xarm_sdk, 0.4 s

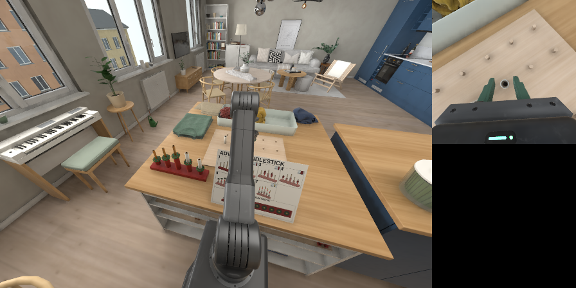R 803 -22 95, 46 -25 -85, -48 -88 0, 40. Base. Head 15 40. Camera -85 22 755, 74 19 -65, 25 -97 0
arm.set_servo_cartesian([802.6, -22.2, 94.9, 180.0, -31.8, -28.4])
arm.set_gripper_position(311)
base.move(0.0, 0.0, 0.0)
head.move(14.7, 40.1)

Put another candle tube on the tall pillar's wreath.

arm.set_servo_cartesian([803.7, -23.3, 57.5, 180.0, -31.8, -28.5])
base.move(-0.1, 0.0, 0.0)
head.move(14.5, 40.1)
